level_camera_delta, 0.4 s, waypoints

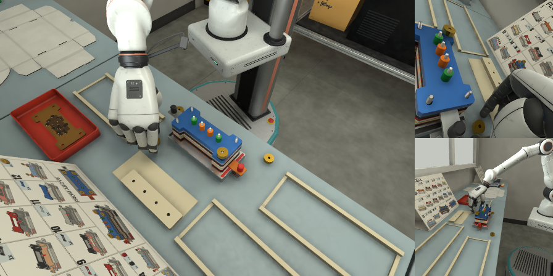R -128 538 374, 0 100 1, 6 1 -100, 19, tips 22 38 176, 22 95 178, 9 61 105, -14 57 94, -30 55 84. Base. Camera 561, 2 82 58, 100 -2 0

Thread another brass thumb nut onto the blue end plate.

R500503500500500500492t500508500i500492500m500500500r500500500l500500500 B500500500
